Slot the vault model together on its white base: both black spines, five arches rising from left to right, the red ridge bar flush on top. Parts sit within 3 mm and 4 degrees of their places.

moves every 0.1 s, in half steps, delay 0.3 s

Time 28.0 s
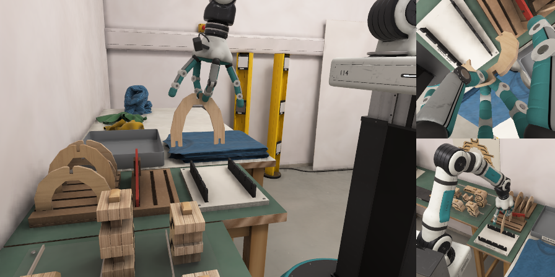C515 R499519430484599497476499597001t500492645i589471645m505507646r494507647l410471645e583386436

R507528507
R502510502
hold
R502498502
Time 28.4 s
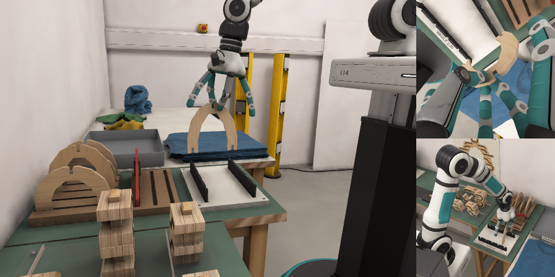C515 R509528441484599497476499597001t500492645i588471645m505507646r495507647l411471645e582387439

hold
R502506500502502502500
R502516498507502505500
R502524498507502505500m481473473r517477479
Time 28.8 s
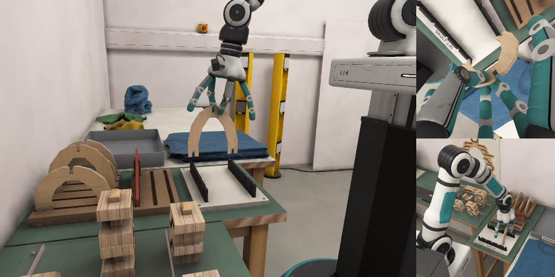C515 R509530441484599498476498597001t500492645i588471645m505507646r495507647l411471645e581387439

R502526498
R502524502
R500520502
R502516502
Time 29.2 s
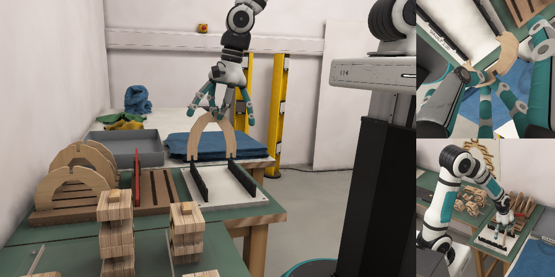C515 R509534441482598502477494597001t500492645i588471645m505507646r494507647l411471645e579388438

R502514502
R502514502
R502516500
R502516500
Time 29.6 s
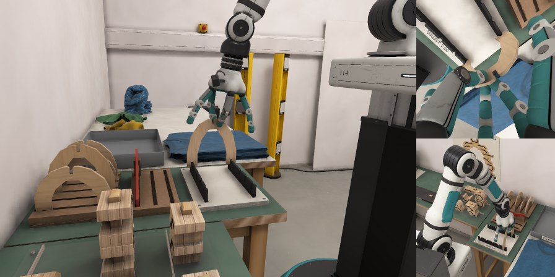C515 R509539441482598502477494597001t500492645i588471645m505507646r494507647l411471645e575391438

R500510502
R502504502m481473472r517478480
hold
hold
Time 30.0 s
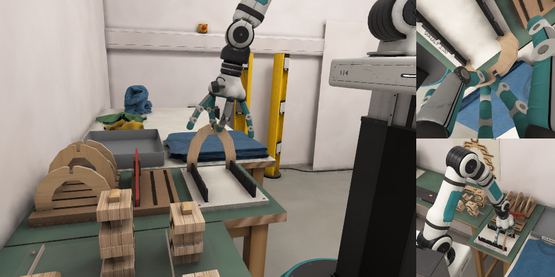C515 R509542441482598502477494597001t500492645i588471645m505507646r494507647l411471645e572393438

hold
R500500502t500522484m486479482r512484487
Rt500507496m495493496r504495497
Rt500499500m500501500r500501500
hold
Rt500499499m500500499r500500499
Rm500500499r500500499
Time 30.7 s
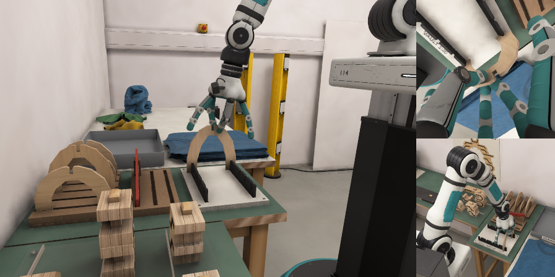C515 R509543441482598502477494597003t500491645i588471645m506508647r494508648l411471645e572393438

Rt500497499m501502499r499502499
Rt500496500m502502500r498503500
Rt500496500m502502500r499502500
Rt500498501i509497495m502502500r498503500l491497495
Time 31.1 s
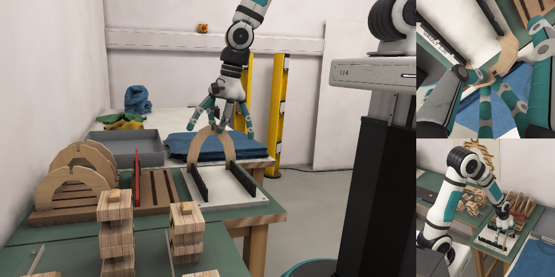C515 R509543441482598502477494597007t500489645i588471645m507509647r493509648l411471645e571393438

Ri516495491l487496492
Rt500500501i516495491r499501499l484495489
Rt500499501i513496491l487496491
Ri510497492l490497492
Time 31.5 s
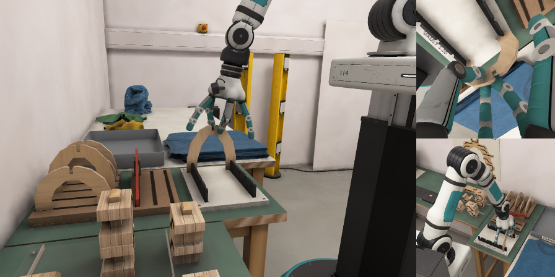C515 R509543441482598502477494597014t500485645i592470643m509512646r491512647l407470644e571393438

Ri507498494l493498494
R502494500i505498495l495498496
R502478500i503499497
R498462498
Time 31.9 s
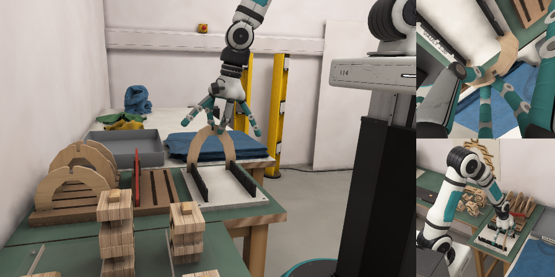C515 R509543441482598502477494597015t500485646i607465634m509512646r490513646l393465634e571393438

R480456491
R460458478
R434464466
R416472457498500498500t500498500m501502500r499502500
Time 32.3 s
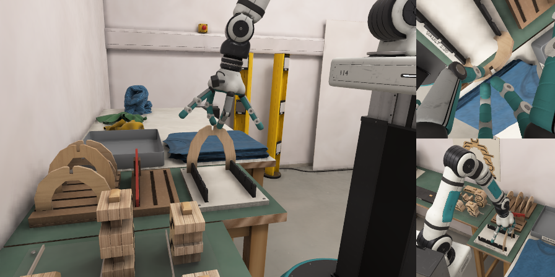C515 R508538441482598502477494597015t500484646i612463629m509512646r490513646l387463629e575391438

R407480452
R405484451498498498500t500498500
R405488451498498498500
R407492450498500498500
